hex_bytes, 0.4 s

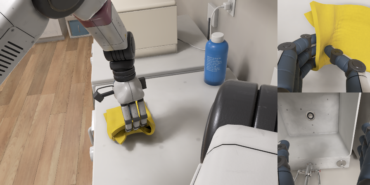R 66 354 104, 0 100 0, -11 0 99, 126, tips 0 -75 145, 23 74 147, 0 74 147, -23 74 147. L -66 535 593, 6 99 -16, -33 17 93, 5, tips 0 10 145, 23 -12 146, 0 -12 147, -23 -7 146. Camera 901, -6 58 81, 100 9 0

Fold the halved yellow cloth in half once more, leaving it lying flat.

800800800800800800000800800800800800800800800800800800800800800800800800800FBB8008117F88008008008008008008007F680F
